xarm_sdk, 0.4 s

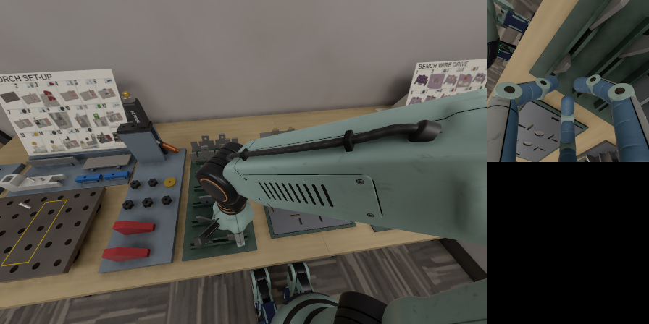R 214 201 79, 1 -1 -100, 99 16 1, 21, tips 0 -21 145, 15 8 145, -15 8 145. Base. Camera 60 199 536, 64 -9 -77, -14 -99 0
arm.set_servo_cartesian([213.8, 200.5, 78.7, 179.7, 0.3, 99.1])
arm.set_gripper_position(126)
arm.move_thumb(0.0, -21.4, 145.4)
arm.move_index(15.0, 8.4, 144.6)
arm.move_middle(-15.0, 8.3, 144.6)
base.move(0.0, 0.0, 0.0)

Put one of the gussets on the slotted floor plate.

arm.set_servo_cartesian([200.8, 210.4, 71.3, 179.4, 0.1, 89.7])
arm.set_gripper_position(179)
arm.move_thumb(0.0, -23.3, 146.3)
arm.move_index(19.6, 11.7, 146.7)
arm.move_middle(-19.6, 11.7, 146.7)
base.move(-0.1, -0.1, 0.0)
